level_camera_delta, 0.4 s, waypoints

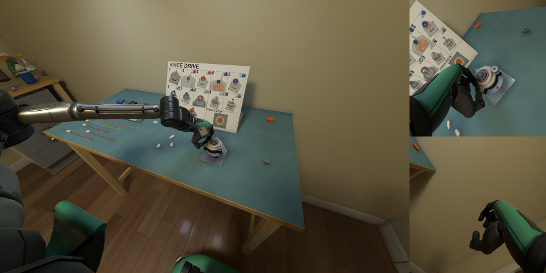R 555 319 120, 54 71 45, 8 -58 81, 15, tips 17 26 107, 17 68 108, 6 43 74, -10 40 66, -21 39 60. L -20 383 373, -1 100 1, -66 0 -75, 4, tips 18 -33 106, 18 -60 107, 6 -44 63, -10 -42 56, -22 -42 51. Base. Head 22 36. Camera 451, -3 68 74, 100 5 0

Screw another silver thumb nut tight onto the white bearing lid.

R500500500500500500499t500500500i500499500m500500499r500500500l500500500 L500501497500434500502t500502500i500499500m500500501r500500501l500500500 B500500500
